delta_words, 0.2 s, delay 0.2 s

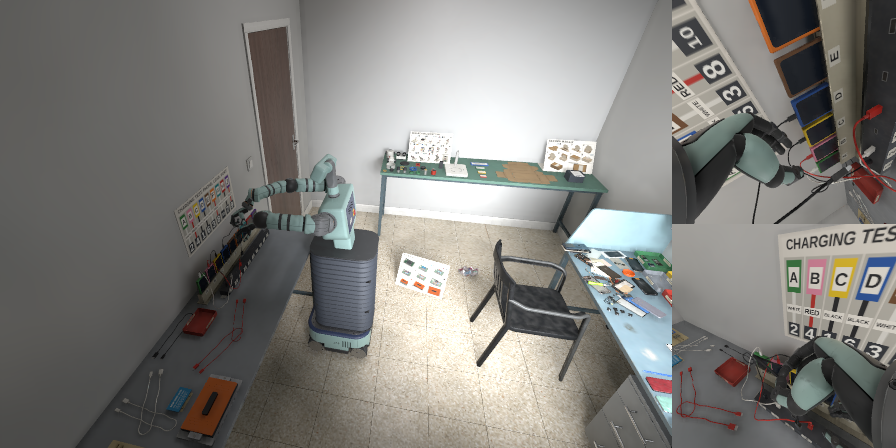R -547 1009 1491, 8 70 -71, -99 12 1, 0, tips 15 34 91, 16 44 91, 5 38 54. L -573 1160 1582, -22 38 -90, 97 1 -23, 28, tips 12 -19 105, 18 -59 105, 3 -60 105. Base. Camera 2147, -1 55 83, 100 1 0

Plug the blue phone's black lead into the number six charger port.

R right 0t501503498i501497499m500500500 L right 46 up 2 near 30 tipaway 1 ccw 1 tipright 1 open 1t499500500i500500500m500500500 B500500500
